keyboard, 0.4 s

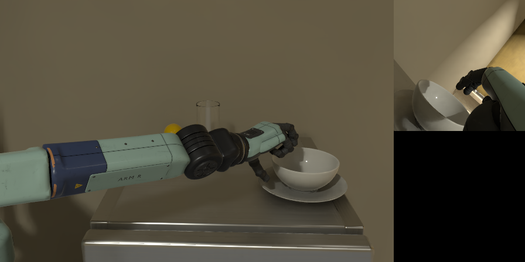R 170 350 818, 56 73 39, 59 -68 44, 81, tips 15 -2 124, 24 94 126, 6 94 125, -10 40 66, -21 39 59. Camera 449, 0 33 94, 100 1 0

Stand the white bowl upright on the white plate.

> a23 r42 s11 k5 e2 j8 x1 thumb 0 1 0
